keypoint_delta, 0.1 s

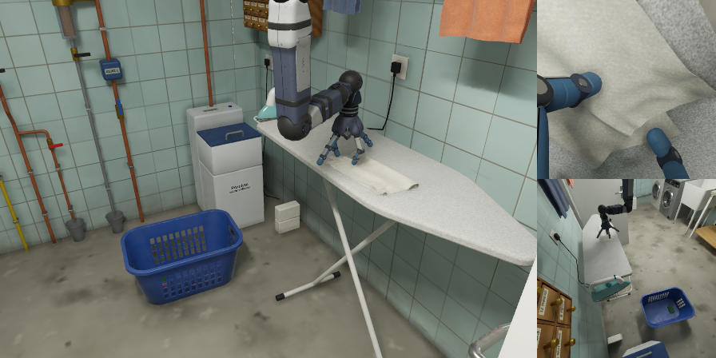R 247 562 1201, 1 100 1, -56 0 83, 61, tips 0 -39 146, 114 0 129, 0 38 146, -114 0 129. Base. Camera 1466, -1 47 88, 100 2 0

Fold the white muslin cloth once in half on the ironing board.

R502509502496500498496500498t500500501i500500500m500499500r500500500 B500500500
